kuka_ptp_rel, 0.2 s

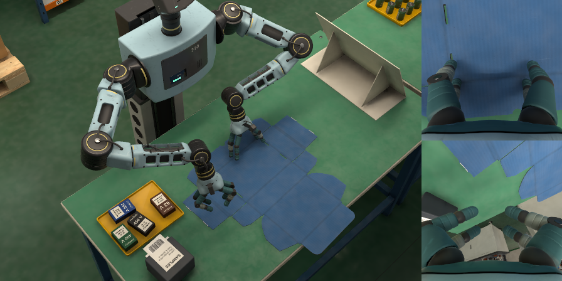R joints 93 55 -105 117 61 -67 9, 511 -198 952, 43 0 -90, 45 87 21, 37, tips 19 -27 111, 19 27 111, -19 27 111, -19 -27 111. L joints 68 41 -117 133 -157 80 16, 329 107 822, 43 -2 -90, -3 -100 0, 112, tips 19 67 131, 19 -66 131, -19 -66 131, -19 66 131. Torso joints 730. Base. Camera 1193 -799 2500, -46 39 -80, 66 76 -1

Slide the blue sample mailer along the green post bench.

R: GRIP(37.3)
L: PTP_REL {A1 0.03, A2 0.13, A3 -0.01, A4 0.23, A5 -0.02, A6 0.11, A7 0.01}
L: GRIP(111.6)
